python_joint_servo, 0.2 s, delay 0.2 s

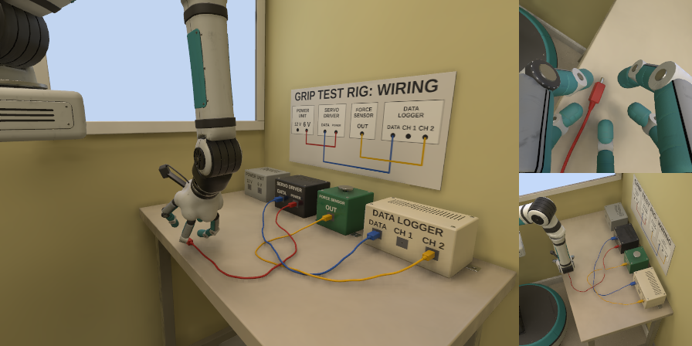R joints 38 52 124 -127 -44 112, 364 -60 60, 5 67 -74, 93 -30 -21, 50, tips 0 -33 147, 31 -10 147, 19 26 146, -20 27 147, -32 -10 147. Torso joints 794. Camera 100 -670 315, 61 77 -20, 79 -62 1
arm.servo_j([0.666, 0.911, 2.162, -2.221, -0.776, 1.963])
arm.gripper.move(0.050)
arm.move_thumb(0.000, -0.033, 0.147)
arm.move_index(0.031, -0.010, 0.147)
arm.move_middle(0.019, 0.026, 0.146)
arm.move_ring(-0.020, 0.027, 0.147)
arm.move_little(-0.032, -0.010, 0.147)
torso.move(0.794)

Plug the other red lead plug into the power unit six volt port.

arm.servo_j([0.644, 0.936, 2.129, -2.298, -0.770, 1.979])
arm.move_index(0.032, -0.010, 0.147)
arm.move_middle(0.018, 0.026, 0.147)
arm.move_little(-0.032, -0.010, 0.146)
